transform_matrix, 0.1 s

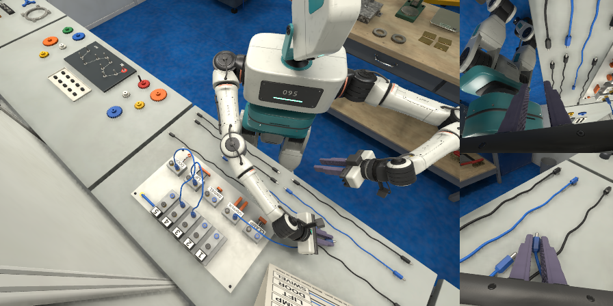R 531 243 867, -8 76 -64, 99 11 0, 14. L 299 165 1006, -35 -57 -74, 86 -52 0, 28. Base. Camera 737 -93 1767, -48 -9 -87, -19 98 0
right matrix: -0.072 0.994 -0.081 0.531 0.638 0.109 0.762 0.243 0.766 0.003 -0.642 0.867; gripper: 0.014
left matrix: 0.379 0.857 -0.348 0.299 0.638 -0.515 -0.572 0.165 -0.670 -0.005 -0.742 1.006; gripper: 0.028
base: 0.000 0.000 0.000

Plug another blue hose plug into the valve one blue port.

right matrix: -0.067 0.995 -0.079 0.531 0.641 0.104 0.760 0.242 0.764 0.000 -0.645 0.872; gripper: 0.000
left matrix: 0.379 0.857 -0.349 0.299 0.638 -0.515 -0.573 0.165 -0.670 -0.005 -0.742 1.006
